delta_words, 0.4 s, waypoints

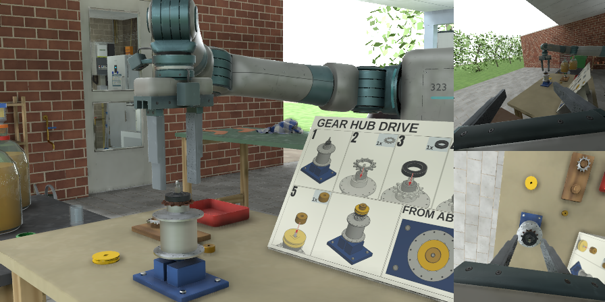R -84 152 856, 0 100 0, 72 0 70, 62. L 550 31 535, -97 10 20, 20 -4 98, 128. Base. Camera 333, 0 12 99, 100 1 0

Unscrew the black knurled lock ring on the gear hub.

R down 21 away 1 ccw 1 L up 1 away 1 B500500500
